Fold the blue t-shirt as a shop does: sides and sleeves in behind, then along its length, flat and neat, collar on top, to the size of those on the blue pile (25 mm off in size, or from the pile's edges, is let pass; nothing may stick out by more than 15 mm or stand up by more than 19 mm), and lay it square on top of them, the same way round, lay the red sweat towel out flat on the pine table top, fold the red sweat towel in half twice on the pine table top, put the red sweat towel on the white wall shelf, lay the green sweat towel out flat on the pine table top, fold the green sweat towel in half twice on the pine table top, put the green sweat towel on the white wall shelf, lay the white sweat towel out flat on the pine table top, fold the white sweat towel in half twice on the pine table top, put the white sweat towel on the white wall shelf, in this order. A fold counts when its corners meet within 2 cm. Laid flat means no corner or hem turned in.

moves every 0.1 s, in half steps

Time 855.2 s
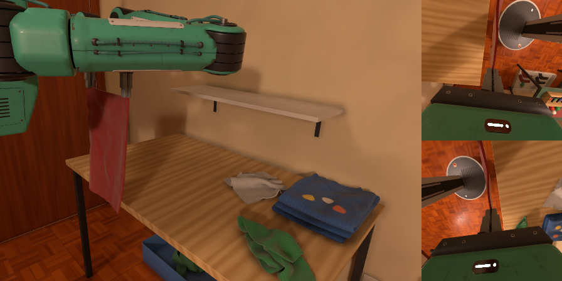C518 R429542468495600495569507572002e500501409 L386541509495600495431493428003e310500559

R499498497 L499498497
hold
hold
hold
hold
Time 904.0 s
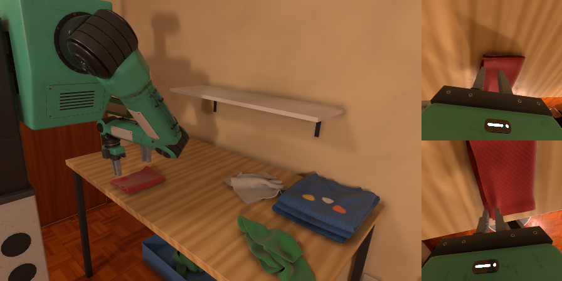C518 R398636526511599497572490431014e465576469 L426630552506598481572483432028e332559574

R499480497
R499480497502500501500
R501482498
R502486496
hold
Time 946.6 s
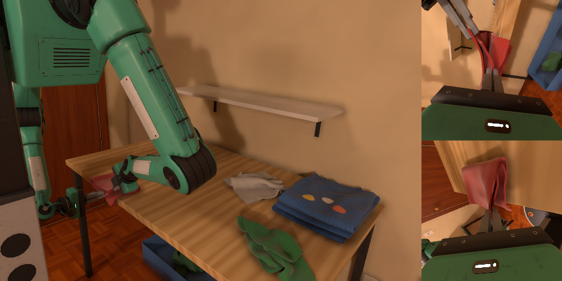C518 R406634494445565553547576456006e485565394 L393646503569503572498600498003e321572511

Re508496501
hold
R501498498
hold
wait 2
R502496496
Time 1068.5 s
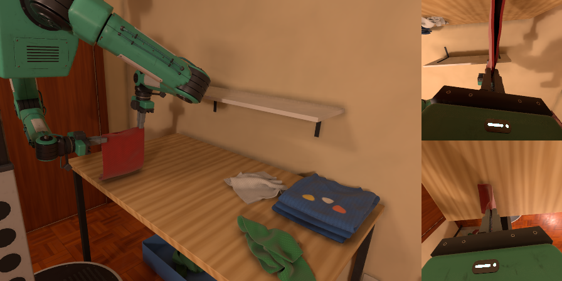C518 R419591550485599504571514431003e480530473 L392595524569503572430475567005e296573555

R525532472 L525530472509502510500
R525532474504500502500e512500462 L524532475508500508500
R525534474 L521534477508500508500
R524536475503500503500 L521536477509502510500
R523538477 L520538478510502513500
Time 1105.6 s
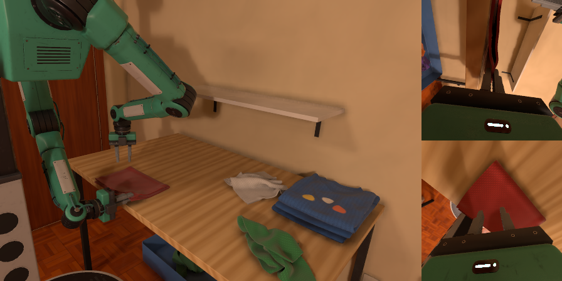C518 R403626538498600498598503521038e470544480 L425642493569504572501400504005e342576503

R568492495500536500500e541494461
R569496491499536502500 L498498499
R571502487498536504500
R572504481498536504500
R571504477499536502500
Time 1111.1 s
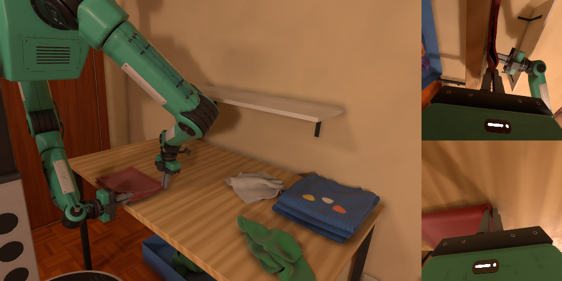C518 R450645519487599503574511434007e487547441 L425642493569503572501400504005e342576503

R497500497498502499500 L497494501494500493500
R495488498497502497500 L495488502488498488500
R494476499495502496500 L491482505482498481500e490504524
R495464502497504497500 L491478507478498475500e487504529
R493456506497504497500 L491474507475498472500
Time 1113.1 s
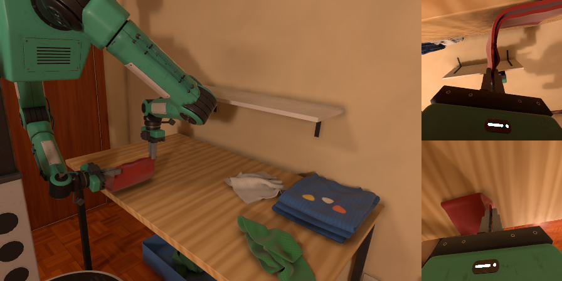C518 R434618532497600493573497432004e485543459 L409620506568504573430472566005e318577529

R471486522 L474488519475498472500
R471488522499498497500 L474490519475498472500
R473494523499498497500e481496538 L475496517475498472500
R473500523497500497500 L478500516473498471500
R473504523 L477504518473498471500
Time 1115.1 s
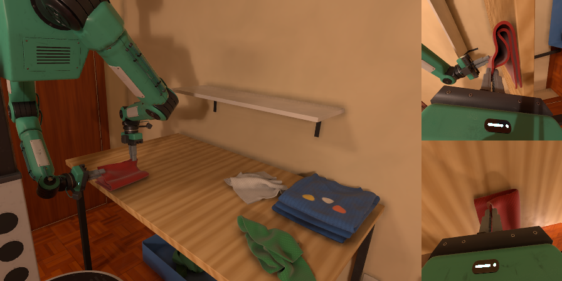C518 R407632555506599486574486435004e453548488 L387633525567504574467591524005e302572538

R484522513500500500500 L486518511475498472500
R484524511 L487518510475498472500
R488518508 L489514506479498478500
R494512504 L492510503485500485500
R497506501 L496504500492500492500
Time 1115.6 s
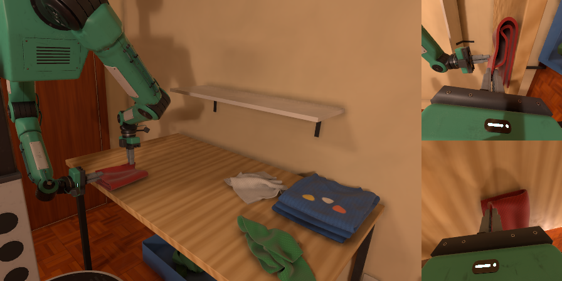C518 R403637558506599486574486435004e446549491 L383637527567504574488599505005e301572537

hold
hold
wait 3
R502500496
hold
R502498496 L500498496
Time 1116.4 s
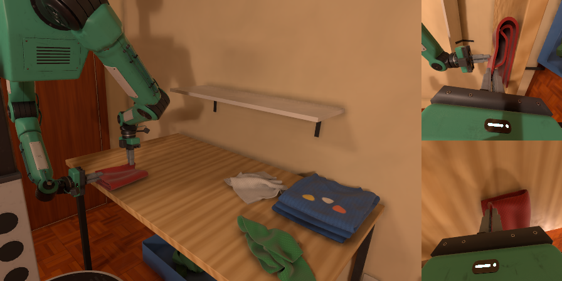C518 R403638558506599486574486435004e446549491 L383637528567504575489599504005e301572537

hold
hold
R497504501 L498504499496500494500
R494508504 L497508503491500490500
R491510505500500500500 L495510502490500489500
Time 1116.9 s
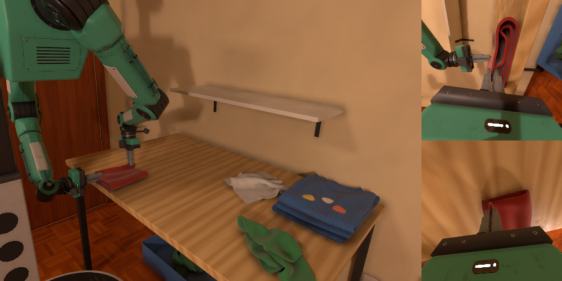C518 R403639558506599486574486434004e444549492 L383638528567504574493600501005e302572537

R491508505 L495510502491500490500
hold
L499502497
L499500497
hold
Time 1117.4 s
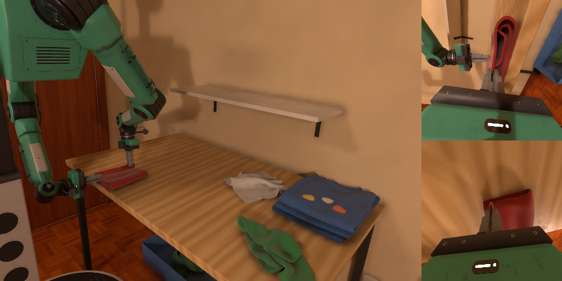C518 R402640559506599485574486434005e442549493 L382640528567504574497600497005e302573536

R501502498499500502521 L501498498500500500515
R500500500 L501496498500500500513
hold
L499496497
R502494496 L499494497
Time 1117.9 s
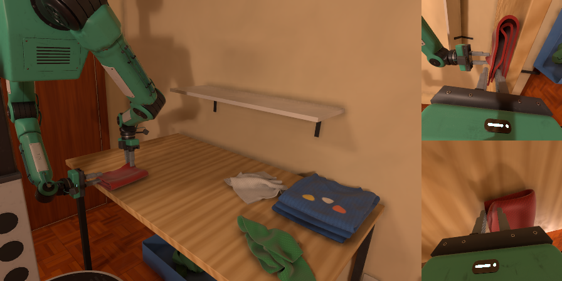C518 R402640560505599485574486435026e442549493 L382639528567504574497600497018e301573537

R499492497 L499494497
R498494499 L501494498
R497494501
R498494499
hold
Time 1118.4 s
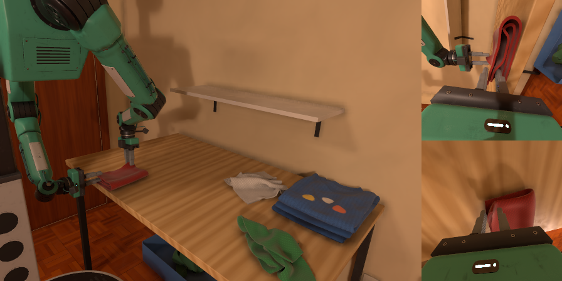C518 R401639560505599485574486435026e442549493 L382638528567504574497600497018e301572537

R501498498
hold
hold
R499490497 L494498493
R499482497 L490498487
R499476497 L485498480
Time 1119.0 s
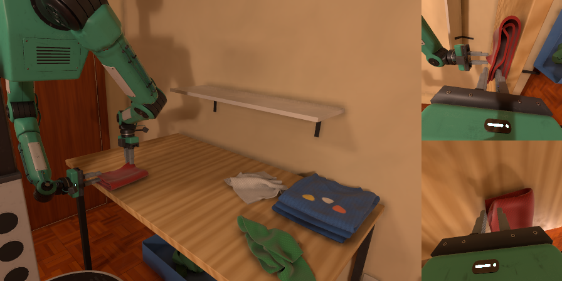C518 R401637560505599485574486435026e443549493 L381638527567504574497600497018e300572537

R499472497 L484498478
R499472497502500501500 L484498478
R499476497504500502500 L485498480
R501478494503500503500 L486500483
R502480490505500504500 L487500484
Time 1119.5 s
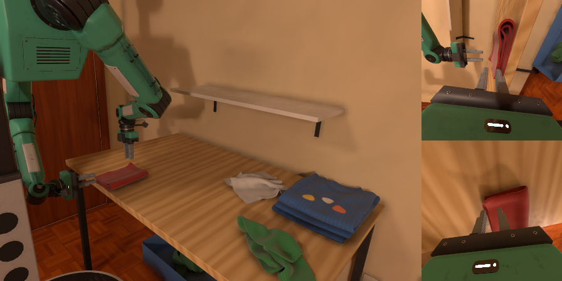C518 R401630560504599487574488434026e448548492 L377638522567504574497600497018e298572534

R504482486507500505500e532496486 L489500484
R506482481504500506500 L491500485
R507484475504500506500 L491502485
R508486471506500507500 L490504487
R508488466507500505500 L491504490
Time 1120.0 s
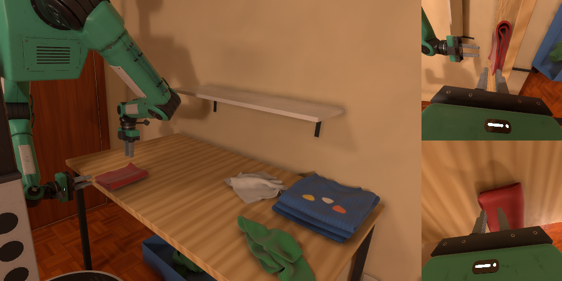C518 R403626554499600492575496434026e457548485 L374639519567504574497600497018e298573531

R509490465505500504500 L493502491
R509494469503500503500 L494502493
R508496477503502503500 L497502497
R504498486
hold
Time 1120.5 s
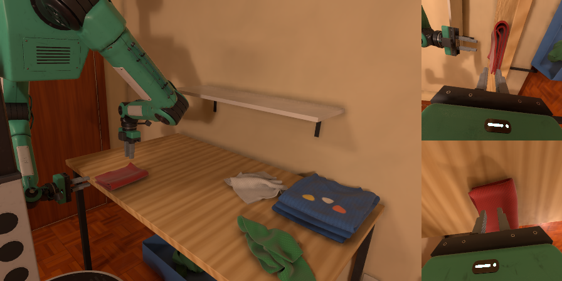C518 R405625548495600495574500433026e463550478 L373640518567504574497600497018e298573530

L499500497
hold
hold
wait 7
R504504502500500500540
R508512508
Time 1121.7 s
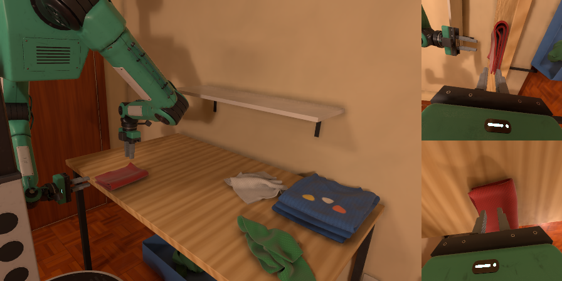C518 R405625548496600495574500433031e463550479 L373640518567504574497600497018e298573530

R510522511
R510526513
R509528510
R508528508
R507528505
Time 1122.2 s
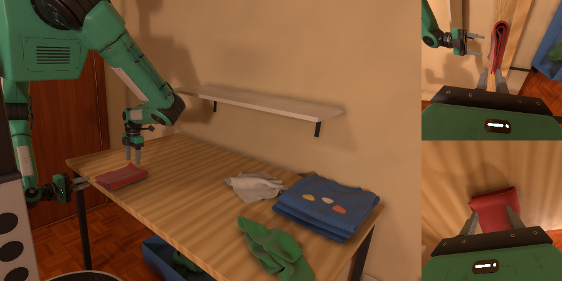C518 R408633552495600495574500433066e460551480 L373640518567504574497600497018e298573530

R507526503
R505526502
R504522502e493500506
R500520500
R501516498
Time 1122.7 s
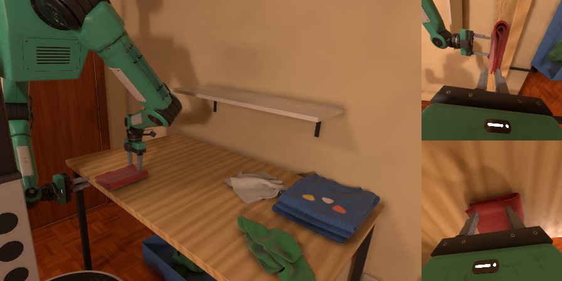C518 R409640553496600495574500433066e457552481 L373640518567504574497600497018e298573530

R499514497
R501512498
R501508498
R499504497
hold
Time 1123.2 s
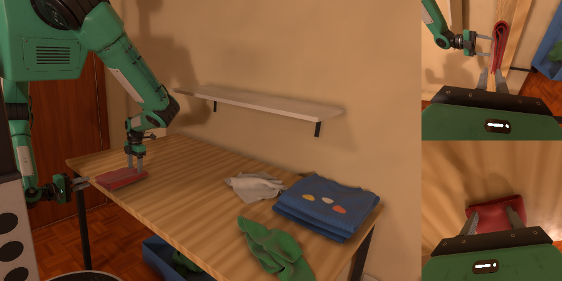C518 R409643553496600495574500433066e455553481 L373640518567504574497600497018e298573530

hold
R503500499
R505500502
R508500506
R509500508
R509500508
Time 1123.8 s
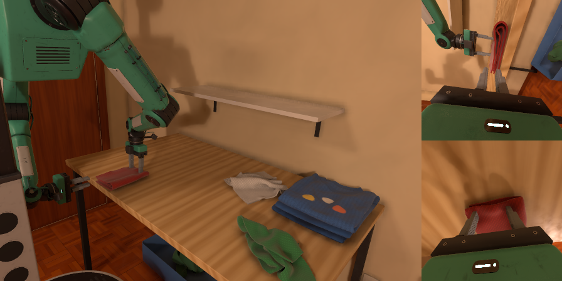C518 R410643554495600495574500433065e455553482 L373640518567504574497600497018e298573530

R509500508
R508500506
R507500503
R504500502
hold
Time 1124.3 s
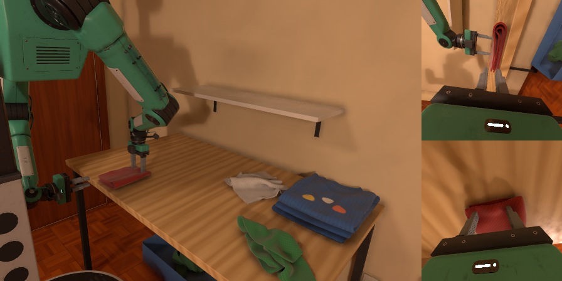C518 R412643556495600495574500433065e455552482 L373640518567504574497600497018e298573530

hold
R501492498
R501484498
R502478496
R502472496
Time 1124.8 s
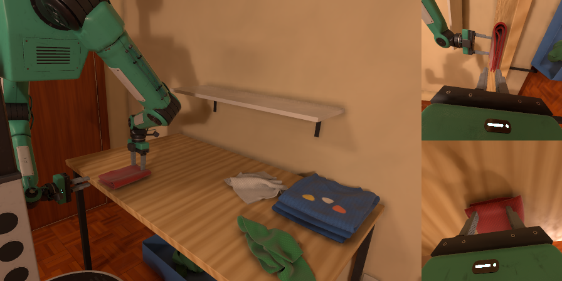C518 R412640556496600495574500433066e456552482 L373640518567504574497600497018e298573530

R502468495
R506470492
R506472487e524490495
R505472485
R508474482
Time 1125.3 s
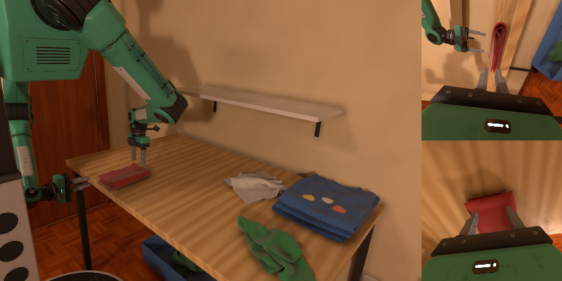C518 R413632553496600495574500433066e462549480 L373640518567504574497600497018e298573530

R510476478
R507482479
R505488485
R502492490
hold
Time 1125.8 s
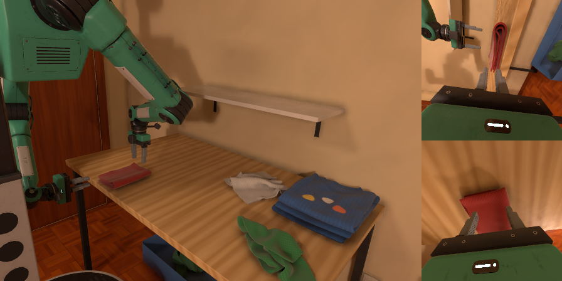C518 R415629549496600495574500433066e467549477 L373640518567504574497600497018e298573530

hold
hold
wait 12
R485500489 L501498498500500500528
R469502480 L499500497
R453504468499500502500 L497500497500502500500
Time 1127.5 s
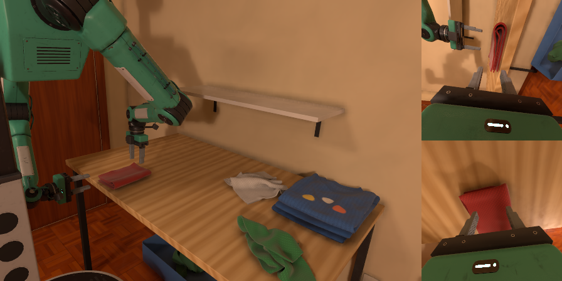C518 R412629548495600495574500433066e466550476 L373640518567504574497600497046e298573530

R443506460e486514492 L498500495
R439508456 L498502495500504500500
R444510458 L497504492
R448512460 L496504494
R451514461499498502500 L497502492501502498500
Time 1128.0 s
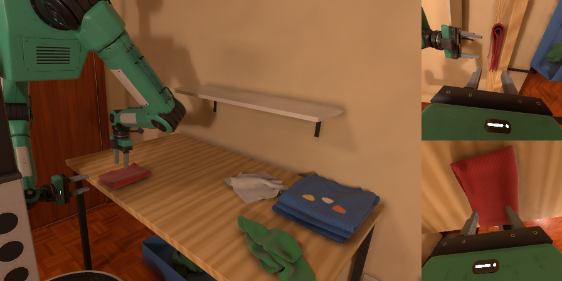C518 R396631537495600494574500433066e461555473 L372641517569504573497600497046e297573530

R454516460 L495504491e509502500
R454518460 L496506489
R458520462e480514491 L496508489
R465522470e483512495 L494508489
R480520480 L495504491
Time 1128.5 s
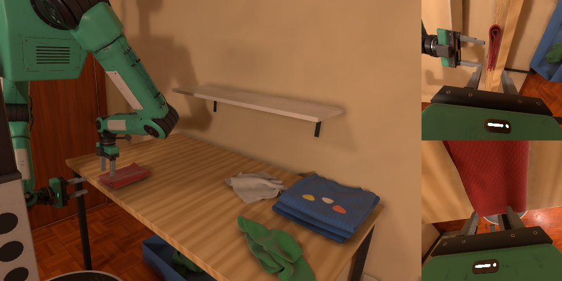C518 R385637528494600494575501434066e455559470 L371643514569503572498600498046e299573528

R493518491 L498504495
R500516496 L500504496
R499514497 L500502496
R499514497 L498500495
R499514497 L497500497
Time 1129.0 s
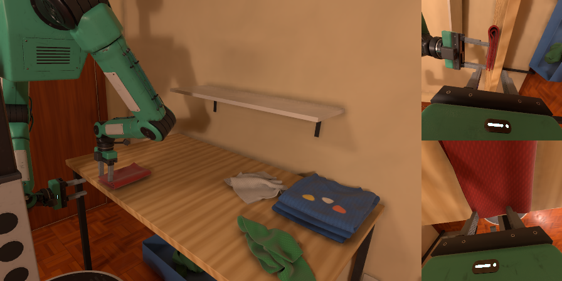C518 R384642527494600494575501434066e453561469 L371644513569503572498600497046e299574527

R501510498
R501506498 L499500497
hold
hold
hold
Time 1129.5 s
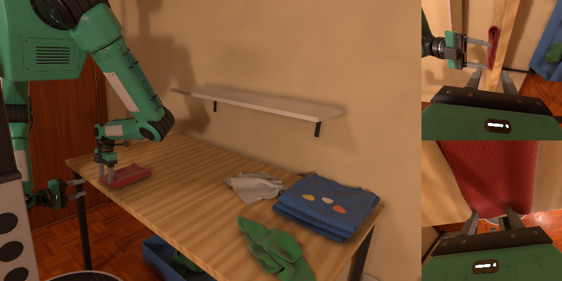C518 R384643527494600494575501434065e453561469 L370644513569503572498600497046e299574526

R501490498
R501480498
R503474499
R506472501
R509478504
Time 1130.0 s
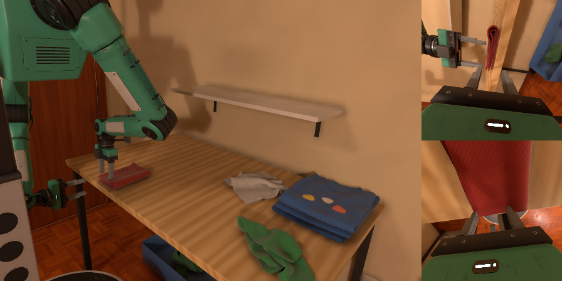C518 R385638527494600494575501434066e455560469 L370644513569503572498600497046e299574526

R514486508
R520490513
R527492518e515486511
R533496523e516484513
R537496525
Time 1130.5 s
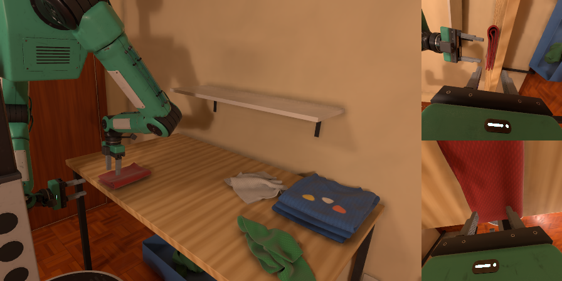C518 R392636532494600494575500434066e458558471 L370644513569503572498600497046e300574526

R534498521
R526498516
R514498508
hold
hold
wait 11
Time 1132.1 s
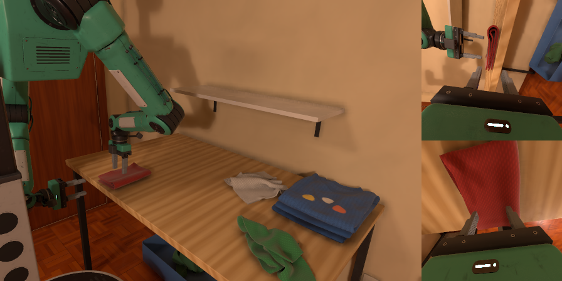C518 R397636535494600494575501434066e460556471 L370644513569503572498600497046e300574526

R501512498
R501528498
R501534498
R501528498
R499516497
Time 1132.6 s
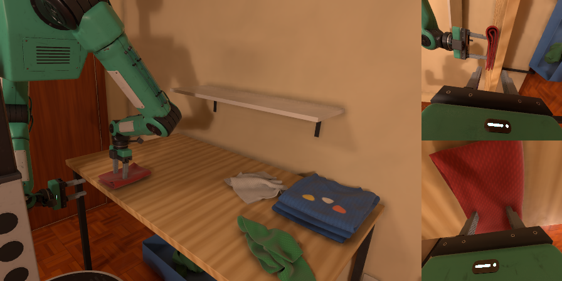C518 R397642535494600494575500434066e458558471 L370644513569503572498600497046e300574526

hold
hold
hold
R496502494
R491502490
R486500483
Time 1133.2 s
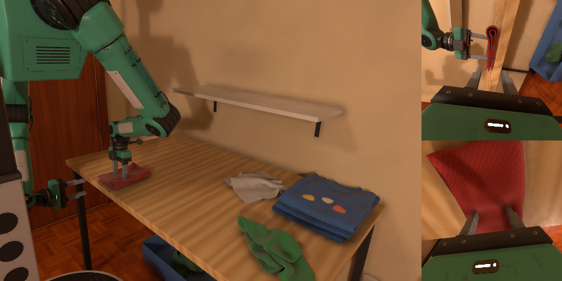C518 R396643535494600494575501434065e457558471 L370644513569503572498600497046e300574526

R481500479e499502497
R479502478
R481502479
R480502476
R480500476
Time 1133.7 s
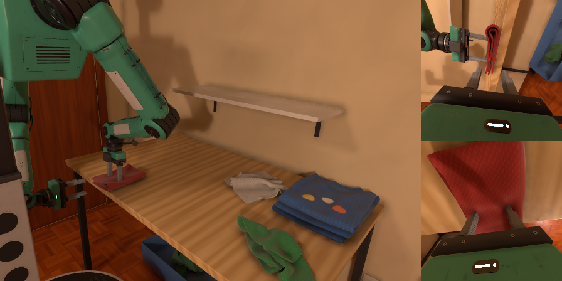C518 R392643530494600494575501434065e457559469 L370644513569503572498600497046e300574526

R485502480
R489502486
R493502491
hold
hold
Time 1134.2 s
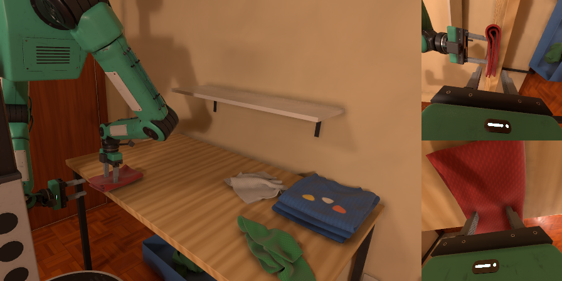C518 R389643527494600494575501434065e456560468 L370644513569503572498600497046e300574526

R498500495 L505498498500500500504
L512498498
L519496502
L523496503
L521498507
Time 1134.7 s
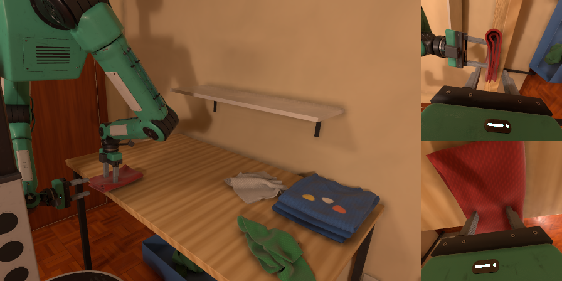C518 R389643527494600494575501434065e456560468 L375644514569504572498600497050e301574527

L518498510
L516500513
L516500513
L515498515
L515498515
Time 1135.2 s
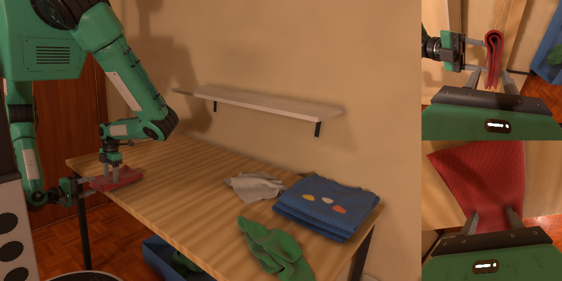C518 R389643527494600494575501434065e456560468 L379644518569504572498600497050e303574529

L514498513
L511498509
L505500504
hold
hold
hold
